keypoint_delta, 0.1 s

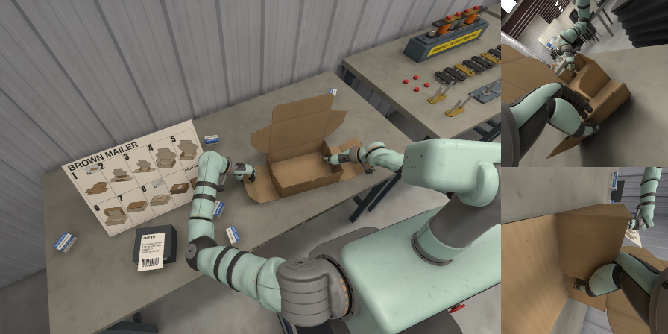R 309 863 628, -22 69 69, -95 0 -30, 0, tips 13 34 104, 18 43 106, 5 44 105. L -20 833 502, 16 99 5, -94 17 -29, 15, tips 13 -19 104, 18 -49 105, 4 -44 105. Base. Camera 896, -1 83 56, 100 2 0

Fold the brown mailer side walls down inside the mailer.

R501504500500498501500498501t504528485i497478488m499493496 L500500500504500502496501499t500499500i500504500m500502500 B500500500
